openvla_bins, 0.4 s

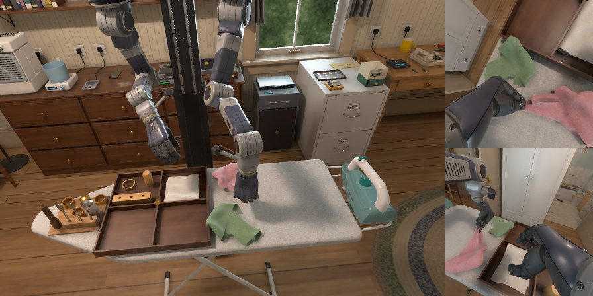R -160 14 946, 52 69 51, 11 54 -84, 50, tips 15 14 124, 21 79 125, 4 80 125, -13 80 122, -27 82 109. L 80 150 932, 23 28 93, 24 -94 23, 0, tips 15 -44 125, 23 -52 126, 4 -53 126, -13 -47 121, -27 -49 110. Base. Camera 1649, -5 -77 -64

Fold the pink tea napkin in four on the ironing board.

128 128 128 128 128 128 133 128 128 128 128 128 128 128 128 128 128 128 128 128 128 128 132 92 109 102 124 137 0 128 128 128 128 128 128 128 128 128 128 128 128 128 128 128 128 128 128
